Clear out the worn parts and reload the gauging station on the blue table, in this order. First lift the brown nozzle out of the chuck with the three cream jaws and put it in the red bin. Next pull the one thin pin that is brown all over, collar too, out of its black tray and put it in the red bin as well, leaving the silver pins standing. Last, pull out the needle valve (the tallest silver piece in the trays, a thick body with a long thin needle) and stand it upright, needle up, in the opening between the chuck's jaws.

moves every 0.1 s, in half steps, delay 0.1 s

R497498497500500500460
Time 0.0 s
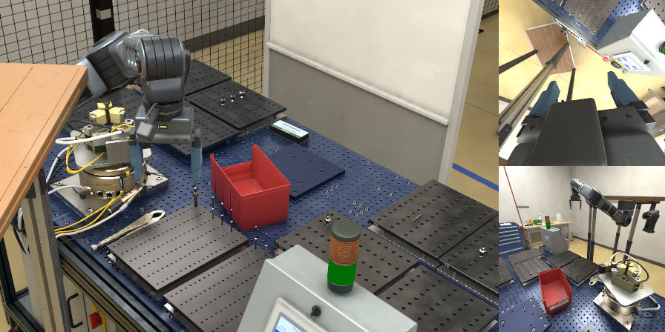C533 R462683518500600500600500494094e430659594

R493500510500502500460
R485504534500504500460
R477510559500506500500
R471514579500508500500
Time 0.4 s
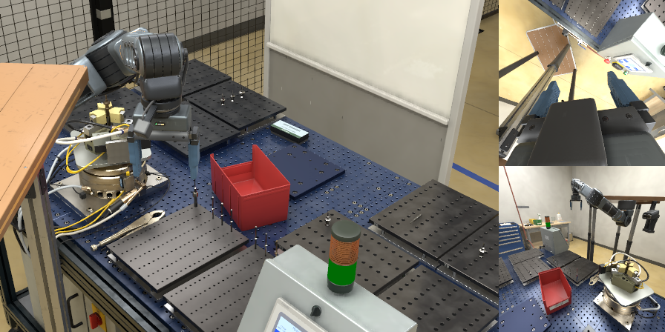C533 R459684525501600500600499491084e427661602

R466516591500510500460e451508590
R463516594501512501465e439500590
R463516594501510501500
R465516593500510500500e432510582
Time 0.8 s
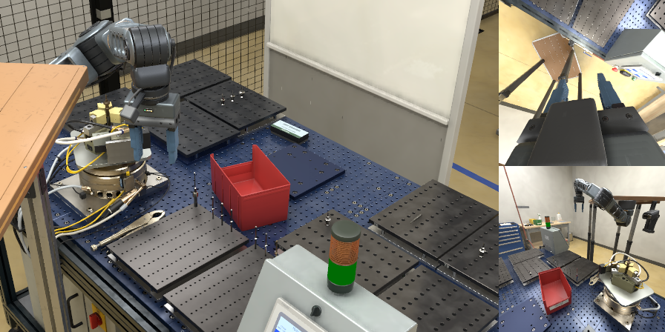C533 R452689547501600500599499483048e415663622

R465516593500510500500e423504578
R465514593501510501500e423510572
R465516596501510501500e414506567
R465518596501512501500e409506564
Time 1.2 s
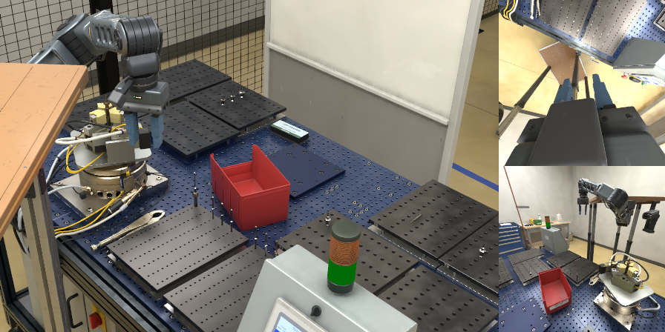C533 R445693568501600500597499475040e397665638

R465516593500512500500e403502555
R465516596500510500500e409518552
R465516596501510501500e406512544
R466516594501510501500e406508535
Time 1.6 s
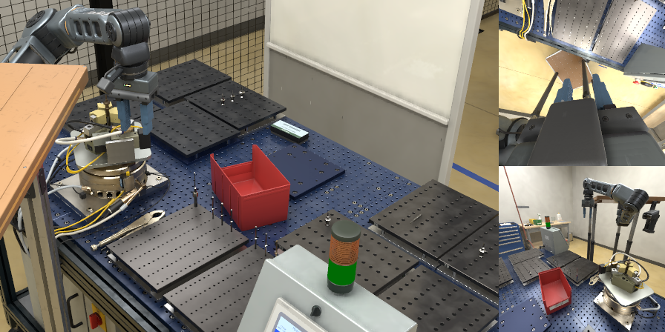C533 R437697590500600499594500467040e376667650

R465516593501510499500e405506528
R466518594501510499500e406510524
R468516593501510501500e409502516
R468516596501510501500e414506512
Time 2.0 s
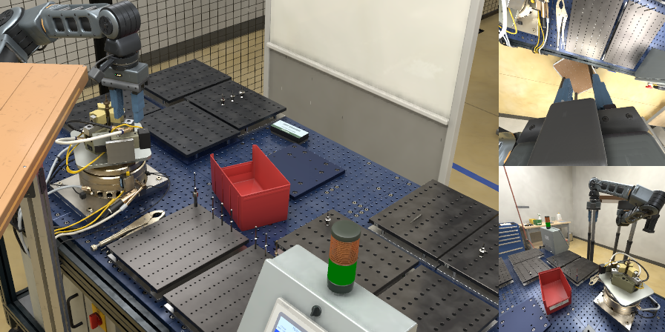C533 R430702612500600500591500459040e355669655

R466516594500510500500e422516509
R466518594500510500500e422508503
R466516594503510500500e432510502
R466516594503512500500e435502496
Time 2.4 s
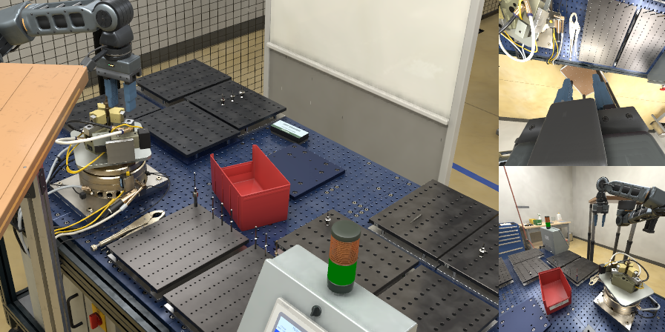C533 R422706633500600500588500452040e338671656

R468518593500512500500e441500493
R466516594500510500500
R466516594501510499500
R468518596503510500500e463510497
